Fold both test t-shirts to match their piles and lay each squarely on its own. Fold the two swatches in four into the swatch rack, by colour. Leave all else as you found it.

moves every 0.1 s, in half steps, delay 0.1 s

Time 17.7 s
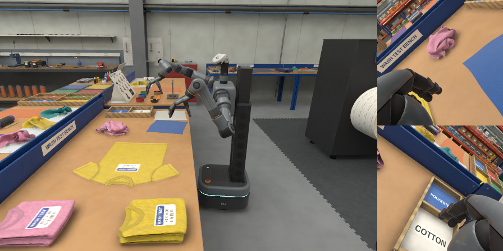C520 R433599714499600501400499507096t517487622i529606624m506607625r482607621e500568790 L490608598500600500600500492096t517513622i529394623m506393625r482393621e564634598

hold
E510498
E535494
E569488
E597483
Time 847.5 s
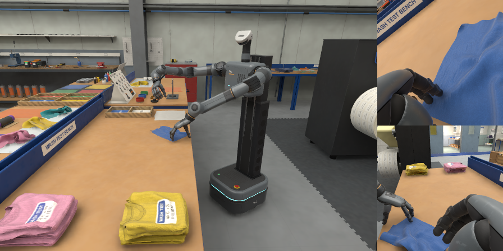C520 R455596674551579466456491411036t517521623i526573625m506573625r485573621e504566773 L491645595503600503599497510093t516509623i529398625m506399624r483398622e595560594

hold
hold
L509508502501496498500m500499501
L516508505501492498500
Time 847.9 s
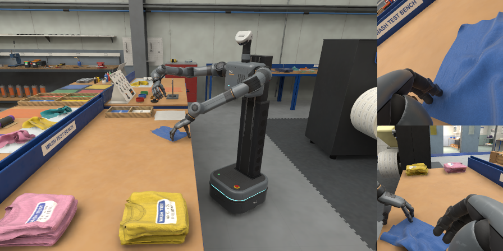C520 R455596674551579466456491411036t517521623i526573625m506573625r485573621e504566773 L491645595502600503599498510093t516508623i529398625m506399624r483398622e596560593

L524508505501488498500
L528508509501484498500
L530510510501484498500
L530510510501484498500t500499500
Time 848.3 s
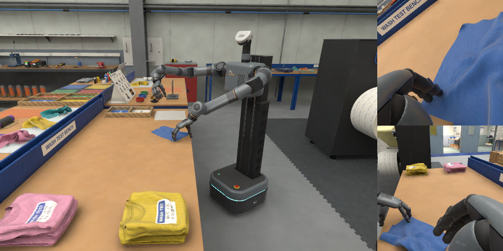C520 R455596674551579466456491411036t517521623i526573625m506573625r485573621e504566773 L495645597501600503598499518095t516508623i529398625m506395624r483398622e600561591

L531512508500482500500m500504500
L528512509498484503500i500501500r500501499e524510491
L527512510496484505500m500505501
L527510510498484506500t500499501i500501500m500505501r500501500
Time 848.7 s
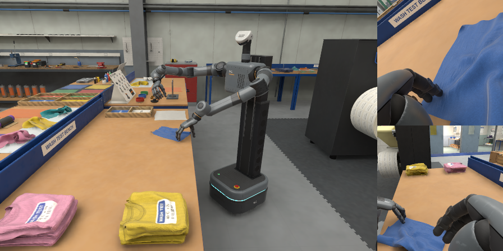C520 R455596674551579466456491411036t517521623i526573625m506573625r485573621e504566773 L500646599497600502596502529094t517507623i529399625m506395624r483399621e606563589

L526510512498484506500i500501500m500505501
L524510511498484506500i500501500r500501500
L522512511497484508500t500497501m500502501r500504500
L522512511498484509500t500492502i500503501m500503501r500504500
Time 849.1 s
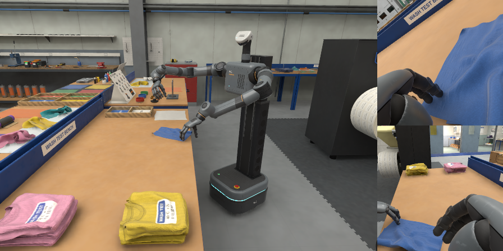C520 R455596674551579466456491411036t517521623i526573625m506573625r485573621e504566773 L505647601491600498591509540091t517506624i528400625m506397624r483400621e612568588

L520512510497486508500t500499500i500501500m500502500r500502500
L518512509497486508500t500495501i500503501m500504501r500502500
L518512509497484508500t500504498i500500499m500503500r500498500
L518512509495484506500t500501499i500501500m500502500r500501500
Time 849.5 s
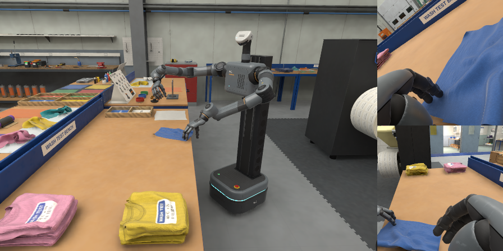C520 R455596674551579466456491411036t517521623i526573625m506573625r485573621e504566773 L508648603484598494585517549087t517502625i528401625m506397624r483403621e616573588

L520512507494486508500t500493501i500506501m500505500
L517510508494486508500t500500499i500503500m500506500r500501500
L517508508494486508500t500498500i500503501m500502501r500502500
L516510509495486506500t500504499i500501500m500503501r500499500
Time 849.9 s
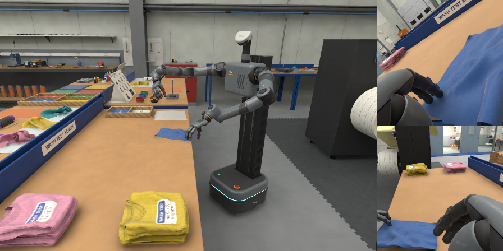C520 R455596674551579466456491411036t517521623i526573625m506573625r485573621e504566773 L512649604478597487578526557081t517499625i528402625m506400624r483404621e618578589

L512508507495488506500m500504501
L509506504496490505500i500503499
L506506502i500502500m500505500
Lm500505500
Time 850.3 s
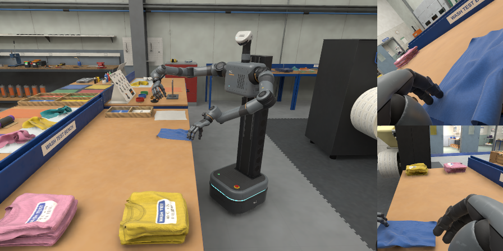C520 R455596674551579466456491411036t517521623i526573625m506573625r485573621e504566773 L514650606474595481571532562084t517502624i528403625m506400625r483403621e619582590

Li500501500m500506500
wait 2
Lm500505501
Lm500506501
L506506499i500500501
L510508500500500500500e503496500
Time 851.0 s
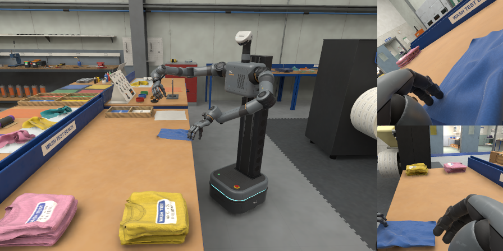C520 R455596674551579466456491411036t517521623i526573625m506573625r485573621e504566773 L514650606473594480571533563082t517503624i528405624m506402624r483403621e619582590

L514508501499500502500i500499500
L516508499499500502500m500503500r500501500
L513504500499502502500t500496500i500502500m500502500r500505500
L511496498498504503500t500501500i500499500m500501500r500501500
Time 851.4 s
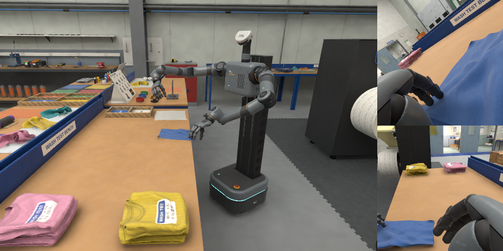C520 R455596674551579466456491411036t517521623i526573625m506573625r485573621e504566773 L516650606471593479570536562082t517502624i528404625m506403624r483404621e620582590

L506484495495508506500t500497500i500503500m500502500r500505500
L504474491495510506500t500501500i500499500r500499500
L504478491496516505500t500496500i500502500m500501500r500503500
L504488491498522503500t500500499m500501500r500498500
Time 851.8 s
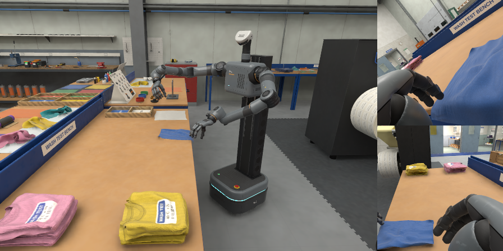C520 R455596674551579466456491411036t517521623i526573625m506573625r485573621e504566773 L518647604466591478573541556079t517501624i528405625m506405624r483407621e624580588

L506494489499526502500t500497500i500503500m500502500r500499500
L507496488502530501500t500501500r500499500e531468488
L508496486502530501500
L508496486500530500500t500501500i500499500r500502500
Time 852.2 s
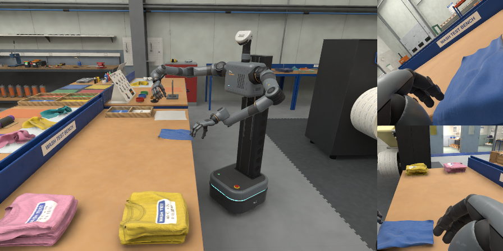C520 R455596674551579466456491411036t517521623i526573625m506573625r485573621e504566773 L519645602461591484582542539076t517499624i528407625m506406624r483406621e630575586

L507496488500530500500t500495500i500502500m500501500
L506496489502530501500t500499500i500502500m500502500r500502500
L504498491502528504500t500497500
L503500490501524508500t500491500i500505500m500504500r500502500
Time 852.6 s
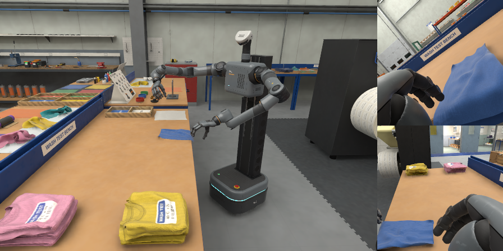C520 R455596674551579466456491411036t517521623i526573625m506573625r485573621e504566773 L520645600458591493588542520072t517497624i528409625m506408624r483408621e636571585

L501502496502518511500t500499500i500501500m500501500
L501504496501512508500t500494500i500504500m500503500
L493500510502512511500t500504500i500499500m500501500
L491498508503512512500
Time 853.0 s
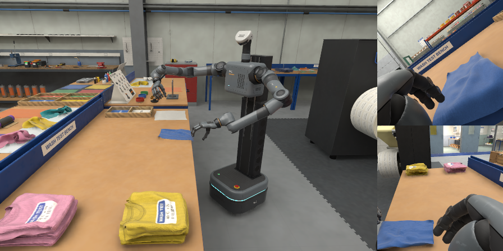C520 R455596674551579466456491411036t517521623i526573625m506573625r485573621e504566773 L520645599452588499587548509064t517492624i527412625m506411624r484410621e642579588

L499506494500508510500t500503500i500499500m500501500r500502500
L507510478499506512500e530648620
L508510479501508516500i500501500r500501500e511630626
L507514480502510517500i500501500r500502500e489590604
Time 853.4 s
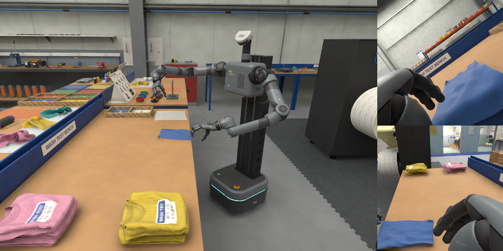C520 R455596674551579466456491411036t517521623i526573625m506573625r485573621e504566773 L519647598444583504583555503067t517495624i527411625m506412624r484412621e650606605

L497510488502514521500t500494500i500503500m500502500r500501500
L494514491500518523500t500499500i500502500r500502500
L494514491500518523500t500497500i500502500
L493510492502518524500t500489500i499507500m500504500r500503500
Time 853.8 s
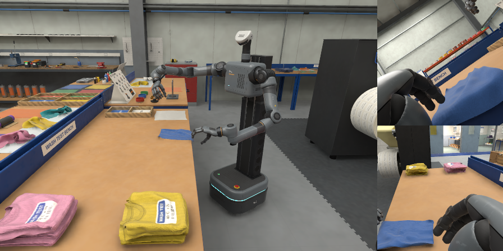C520 R455596674551579467456491411036t517521623i526573625m506573625r485573621e504566773 L519649596433573513573568494062t517492624i527414625m506413624r484413621e645621624

L492508494502518524500t500500499i500501500m500501500r500502500
L489504494500514520500t500492500i500505500m500504500r500503500
L487502498499508512500t500503500i500500499m500502500
L481500498499504504500t500501500i500500499m500501500r500503500
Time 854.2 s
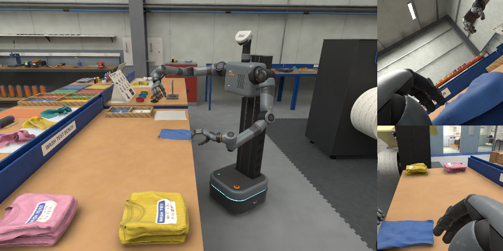C520 R455596674551579467456491411036t517521623i526573625m506573625r485573621e504566773 L517650595424562522560579487052t517486624i527418625m506417624r484416621e636624628

L476496499502502501500t500497499i500502500m500501500
L474496501t500499500i500502501m500502500r500502500
L479496502t500497500i500503501r500502500
L487498500t500501500i500501500m500502500
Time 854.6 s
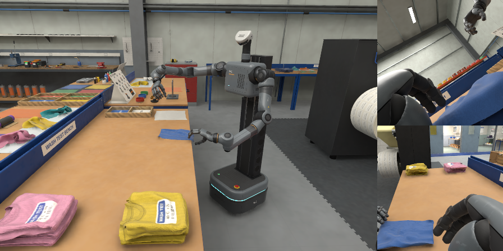C520 R455596674551579466456491411036t517521623i526573625m506573625r485573621e504566773 L512650595424561523559579487050t517486624i527420625m506418625r484419621e630623627

hold
hold
hold
hold
L498496499t500497500i500503500m500503500r500503500
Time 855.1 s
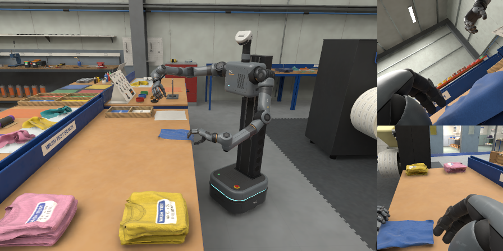C520 R455596674551579466456491411036t517521623i526573625m506573625r485573621e504566773 L511650595424561523559579487050t517486623i527421625m506420625r484420621e629623626

L498494499t500496500i500502500m500501500r501506500
L498492499t501485498i499508499m500504499
Lt500497500i500504500m500504500
L500496500t500497500i500504500m500505500r500505500
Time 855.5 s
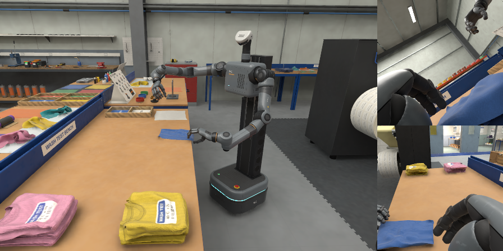C520 R455596674551579466456491411036t517521623i526573625m506573625r485573621e504566773 L510648594424561523559579487036t517478623i526426624m506423624r485425621e629622626

Lt500500501i500503501m500506501r500505500
L504498498i500504500r500505500
L507498498t500495500i499507500m500506500r500505500
L508498499t500491500m500506500r500505500
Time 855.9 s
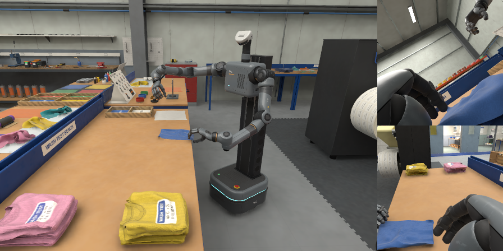C520 R455596674551579466456491411036t517521623i526573625m506573625r485573621e504566773 L511648594424561523559579487031t517477624i526430625m506429625r485431621e629622626

L508498499t500489500i499507500m500508500r501507500
L508498499t500491500
L506500499t500496500i499505500m500506500r500505500
Li500502499m500502499r501506500
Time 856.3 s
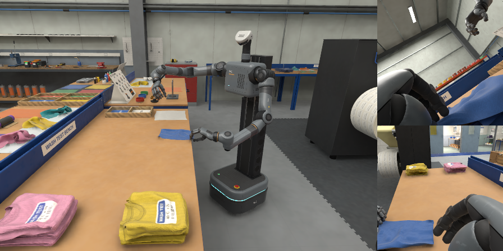C520 R455596674551579466456491411036t517521623i526573625m506573625r485573621e504566773 L513648594424561523559579487012t517466624i525438625m506438625r486438621e631623626

L503500500t501486495i499509497m500505498r501506500
Lt503474489i499515494m500508496r500505500
L503500500t504471486i499517493m500509496
Lt503477488i499514494
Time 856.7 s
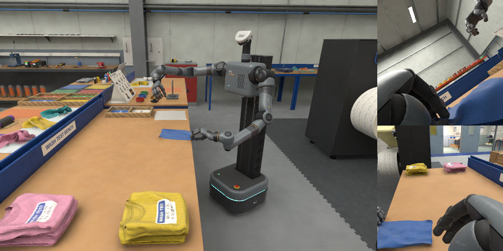C520 R455596674551579466456491411036t517521623i526573625m506573625r485573621e504566773 L513648594424561523559579487000t517456621i524443623m506444622r487445621e631623626

Li499515494m500505498
Lm500506498r500501500
Lt504478489i499516494
L500498500m500507498r500502500
L497492500501502496500i499517493
L494486501504504491500t504477488m500507497r500502500
L493474500506504485500t504476488m500507497
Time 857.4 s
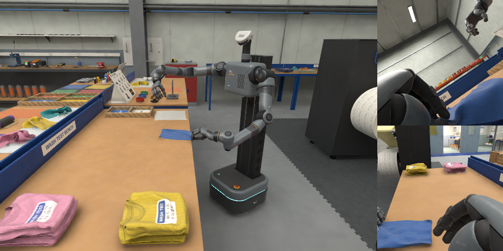C520 R455596674551579466456491411036t517521623i526573625m506573625r485573621e504566773 L513647594425562523560579487000t517456621i524444624m506445623r487447621e632622625

L490466500509506482500i499517493
L488460503509506482500
L489460504510506480500i499518492m500508496r500501500
L489458504510506480500t504475487
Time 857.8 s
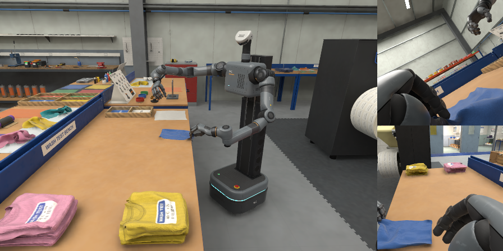C520 R455596674551579466456491411036t517521623i526573625m506573625r485573621e504566773 L511641594434569530569571489000t517456621i524444624m506445623r487448621e633618617

L488456506510506480500
L488454506510506480500
L487452508510504480500
R500502500500500497500 L487450510512496481500e494468468
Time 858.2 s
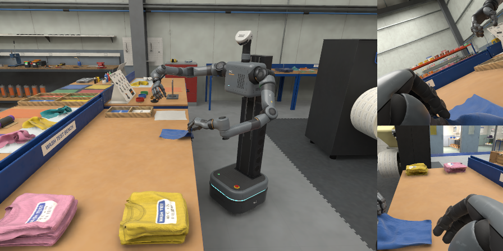C520 R455596674551579466456491411036t517521623i526573625m506573625r485573621e504566773 L509632596447576538579560490000t517455621i524444624m506445623r487449621e631609607

R502504501498498496500 L488448516512490484500
R504506501496498495500 L487444520512490484500
R506508502 L486440522513490482500
R506510502498500496500 L485440524512488481500
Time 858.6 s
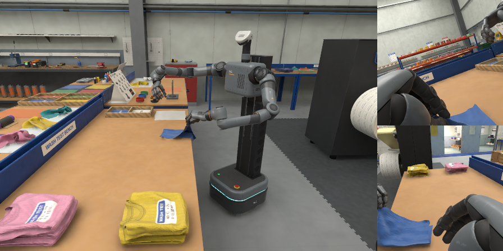C520 R455597674554577466457491410036t517521623i526573625m506573625r485573621e504567772 L506620599455579543587550499000t516455621i524444624m506445623r487449621e631602600

R504510501498500496500 L485440526512488481500
R506512502498500496500 L488440529513490482500
R505512504498500496500 L490440530513490482500
R503508502498500496500 L492448527511492486500e491416466
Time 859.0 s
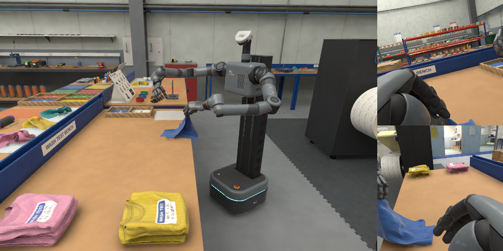C520 R456599674556575465456491411036t517521623i526573625m506573625r485573621e504569773 L503608605463580546592537511000t516455621i524444624m506445623r487449621e629590592

R504506501498500496500 L495458524508494489500e496376459
R504506501 L499466514507494490500e500366467
R503506502500500497500 L500468510506492492500e496378482
R500504503e498498499 L501464516506490492500e492376494
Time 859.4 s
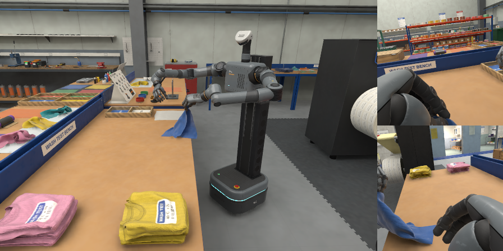C520 R457601674558573464456491411036t517521623i526573625m506573625r485573621e505570773 L502598611468580550595527518000t516455621i524444624m506445623r487449621e627566585

R502506501498500496500e500504500 L500460520506486492500e490372503
R503506502 L501458518505484494500e491374516
R505506504497498498500 L502456521502482494500e492380524
R503504502497498498500 L502456524501480496500e489382534
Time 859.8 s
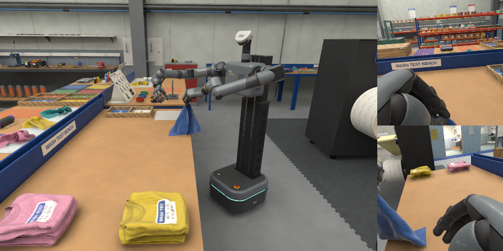C520 R458602675560571463456491411036t517521623i526573625m506573625r485573621e505570773 L502589614467580551594521528000t516455621i524444624m506445623r487449621e626540585

R503506502498500496500 L502452527501478496500
R503508502 L505450526502474494500
R503508502498500496500 L504446531502474494500
R503508502498500496500 L503446530501476496500
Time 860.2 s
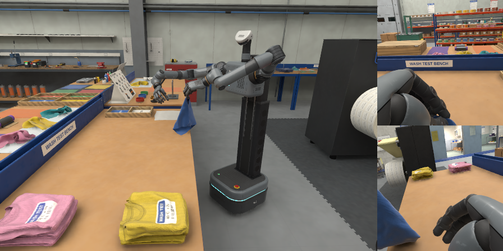C520 R458604675561569462456490411036t517521623i526573625m506573625r485573621e505571773 L502579620462580546588517544000t516455621i524444624m506445623r487449621e624515594

R503508502498500496500 L501450526501480496500e501428558
R504506501 L502460521501482496500e504450545
R503504500500498497500 L504466521501482496500e504458541
R503504500500498497500 L502456527501480496500e504454548
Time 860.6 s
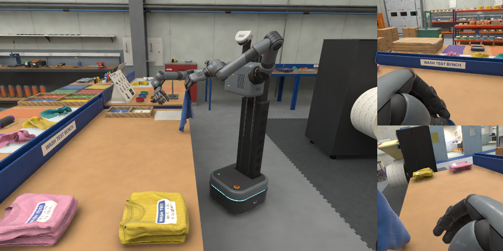C520 R459605676563567461456490411036t517521623i526573625m506573625r485573621e505573773 L503568625457580541581514558000t516455621i524444624m506445623r487449621e624499606

R503508500498500496500 L500450533501478496500e503450560
R502506504 L500456530501480496500e502458554
R502504504500500497500 L500466523500486497500e501474538
L499482512e501486518
